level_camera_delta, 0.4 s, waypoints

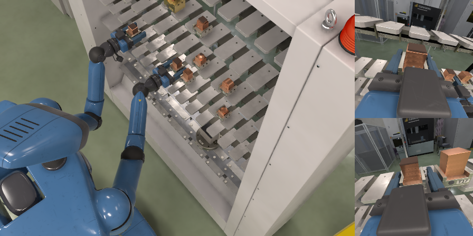R -23 1475 1106, 78 0 62, 62 0 -78, 66. L -202 1342 1208, 78 0 63, 63 0 -78, 59. Base. Camera 2596, -2 87 49, 100 2 0

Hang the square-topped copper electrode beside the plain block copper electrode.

R450497455500501500500 L499497498500501500481 B500500500
